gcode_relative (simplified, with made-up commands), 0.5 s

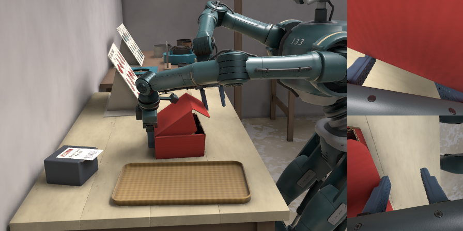R 365 -52 129, -18 0 -98, -98 -1 18, 50. L 591 -8 48, 0 -34 -94, 0 94 -34, 90. Base. Camera 579 1367 538, -5 -95 -30, -100 6 -4

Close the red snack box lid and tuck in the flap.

T1 G91 G1 X42.2 Y-2.0 Z-23.8 A0.0 B-11.5 C0.0 S50.2
T2 G91 G1 X0.0 Y0.0 Z0.0 A0.0 B0.0 C0.0 S89.7
